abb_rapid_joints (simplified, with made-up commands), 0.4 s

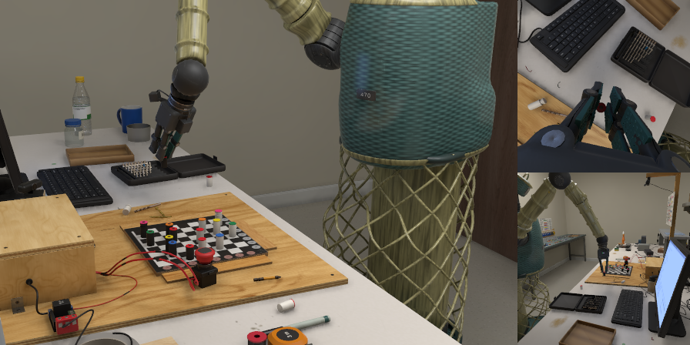R joints 136 19 19 113 -73 -62 -30, 679 -310 128, -1 -51 -86, -100 1 1, 16. Torso joints 630. Camera 1755 967 562, -72 -63 -29, -66 75 1
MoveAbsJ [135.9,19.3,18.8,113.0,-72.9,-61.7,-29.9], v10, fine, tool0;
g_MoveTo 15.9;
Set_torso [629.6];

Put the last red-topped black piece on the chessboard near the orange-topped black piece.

MoveAbsJ [130.8,13.5,25.6,104.7,-76.2,-60.4,-41.1], v400, fine, tool0;
g_MoveTo 11.1;
